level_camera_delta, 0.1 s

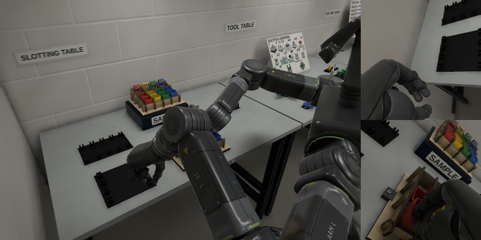R 28 545 693, -5 99 9, -54 -10 84, 0, tips 14 40 124, 24 53 125, 6 53 126, -10 43 56, -22 42 51. L -83 431 413, 0 100 0, 93 0 -36, 10, tips 15 -34 125, 24 -59 125, 6 -59 126, -10 -40 66, -21 -39 60. Base. Camera 634, -1 53 85, 100 1 0

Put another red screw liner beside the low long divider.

R501514500494500497500t501513495i498493497m500493497r500500500l501499500 L500500500500500500499t500500500i500500500m500500500r500500500l500500500 B500500500
